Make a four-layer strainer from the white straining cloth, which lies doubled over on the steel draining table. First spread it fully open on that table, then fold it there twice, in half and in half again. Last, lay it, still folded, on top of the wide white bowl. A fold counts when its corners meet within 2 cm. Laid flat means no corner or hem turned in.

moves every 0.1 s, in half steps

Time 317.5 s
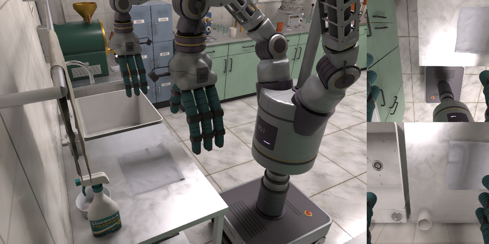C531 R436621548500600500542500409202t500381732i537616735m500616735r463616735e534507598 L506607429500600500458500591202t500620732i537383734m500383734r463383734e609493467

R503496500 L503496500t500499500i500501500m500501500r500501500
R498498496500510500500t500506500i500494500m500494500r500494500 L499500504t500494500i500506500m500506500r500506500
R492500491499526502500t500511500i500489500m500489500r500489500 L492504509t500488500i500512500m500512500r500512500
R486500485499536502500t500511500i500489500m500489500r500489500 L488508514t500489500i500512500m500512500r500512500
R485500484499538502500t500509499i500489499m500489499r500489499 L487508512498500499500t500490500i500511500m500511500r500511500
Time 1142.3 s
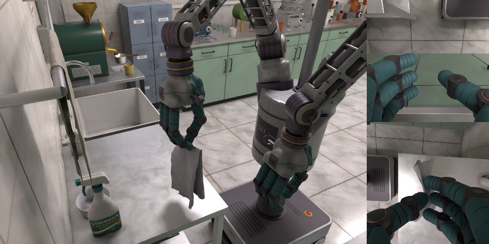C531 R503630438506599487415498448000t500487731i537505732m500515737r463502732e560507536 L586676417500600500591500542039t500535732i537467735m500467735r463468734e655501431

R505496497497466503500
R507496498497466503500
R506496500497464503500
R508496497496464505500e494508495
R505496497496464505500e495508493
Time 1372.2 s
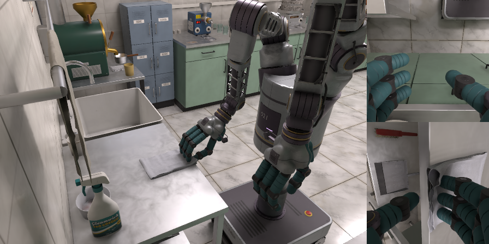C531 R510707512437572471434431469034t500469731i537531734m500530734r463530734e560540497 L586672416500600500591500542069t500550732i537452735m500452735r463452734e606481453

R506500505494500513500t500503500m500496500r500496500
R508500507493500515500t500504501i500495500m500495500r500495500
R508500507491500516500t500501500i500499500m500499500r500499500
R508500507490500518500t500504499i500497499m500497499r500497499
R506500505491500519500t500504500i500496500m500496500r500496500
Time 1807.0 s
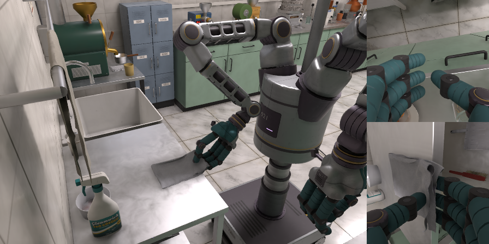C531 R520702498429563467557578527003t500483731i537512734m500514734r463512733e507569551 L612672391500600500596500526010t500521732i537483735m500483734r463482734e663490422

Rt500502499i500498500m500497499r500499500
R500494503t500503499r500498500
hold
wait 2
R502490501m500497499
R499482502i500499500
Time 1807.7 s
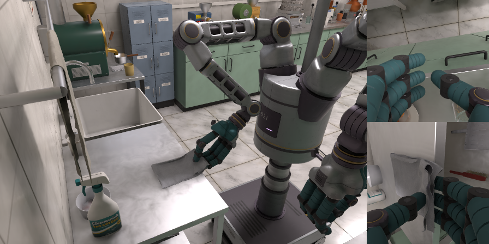C531 R520700498429563467556578527002t500483730i537510734m500514734r463510733e507568551 L612672391500600500596500526010t500521732i537483735m500483734r463482734e663490422

R497474500
R496472499
R496472499
R494472500e499466504
R490470499
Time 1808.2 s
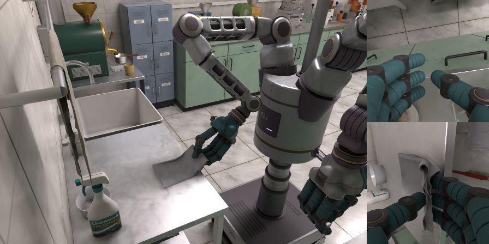C531 R519694497429563468557578527002t500483730i537510734m500514734r463510733e506561553 L612672391500600500596500526010t500521732i537483735m500483734r463482734e663490422

R491468498
R490466496
R488462495
R485460495
R484458494
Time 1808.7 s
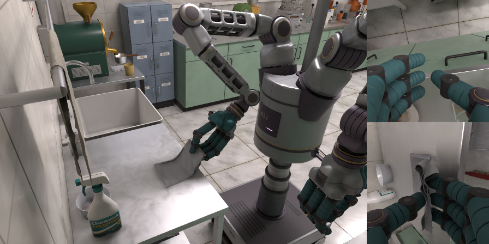C531 R516686495429563468557578527002t500483730i537510734m500514734r463510733e507551556 L612672391500600500596500526010t500521732i537483735m500483734r463482734e662490421

R481452491
R478452492
R477452490
R474454491
R474456491e511448520
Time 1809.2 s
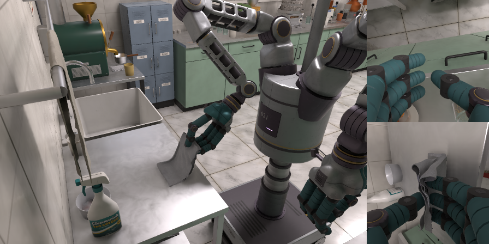C531 R509674493429563468557578527002t500483730i537510734m500514734r463510733e508537563 L612672391500600500596500526010t500521732i537483735m500483734r463482734e662490421

R472458489
R472458486
R469460487
R466462484
R463464484
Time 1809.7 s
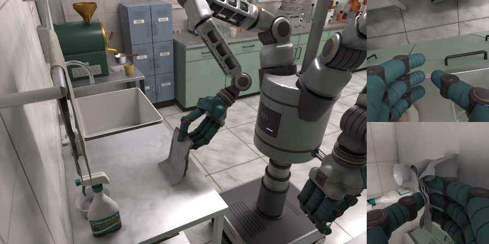C531 R501664488429563468557578527002t500483730i537510734m500514734r463510733e511525568 L612672391500600500596500526010t500521732i537483735m500483734r463482734e663490422

R463464481
R460464482
R462464480
R462466480
R462466480
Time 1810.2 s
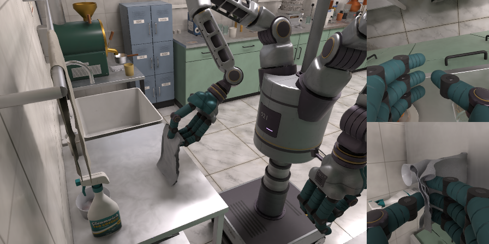C531 R491656483429563468557578527002t500483730i537510734m500514734r463510733e514517573 L612672391500600500596500526010t500521732i537483735m500483734r463482734e663490422

R462466480
R463466479
R462466477
R463468476499500502500
R463468476
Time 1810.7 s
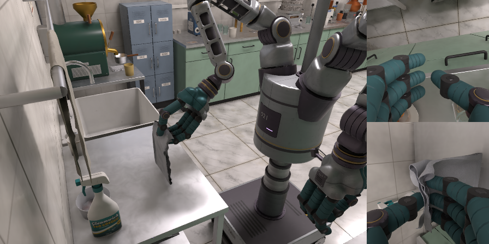C531 R480648476429563468557578527002t500483730i537510734m500514734r463510733e517512576 L612672391500600500596500526010t500521732i537483735m500483734r463482734e663490422

R463470476497500503500
R463472476
R466476475
R466476475499498502500
R469478478
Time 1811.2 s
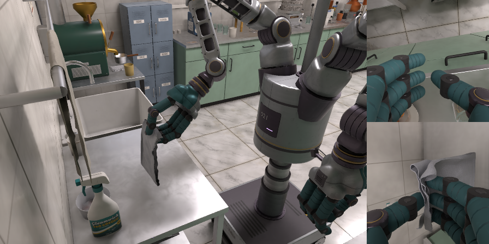C531 R470642469428562468556578527002t500483731i537510734m500514734r463510733e518510575 L612672391500600500596500526010t500521732i537483735m500483734r463482734e663490422

R469480478
R470482479497500503500
R471482478
R471482478
R471482478
